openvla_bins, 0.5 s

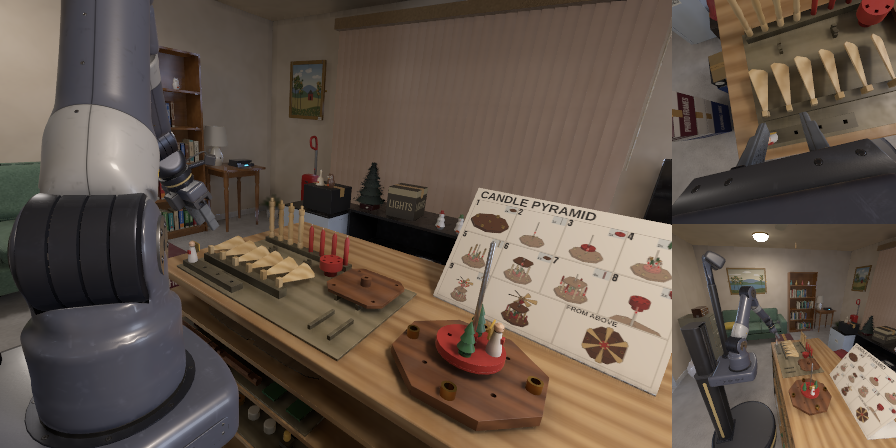R -325 -5 842, 23 72 65, 81 23 -54, 46. Base. Camera 1287, 7 -95 -30

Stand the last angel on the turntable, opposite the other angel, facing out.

97 138 148 128 135 130 107 128 128 128
